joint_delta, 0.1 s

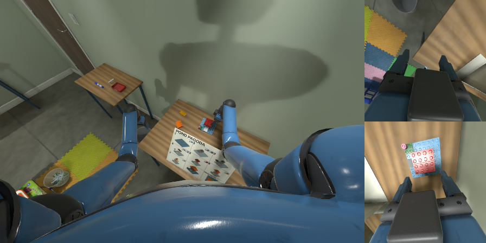R joints 19 23 67 11 -86 -73, 575 -337 882, 12 16 -98, 80 -59 0, 78. L joints 2 23 72 1 -92 -16, 586 226 905, 5 -2 -100, -25 -97 1, 79. Torso joints 793. Base. Camera 98 -10 1704, 52 -7 -85, -14 -99 0

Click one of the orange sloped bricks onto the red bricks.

R504497515500487499500 L504513490504500431500 B500500500
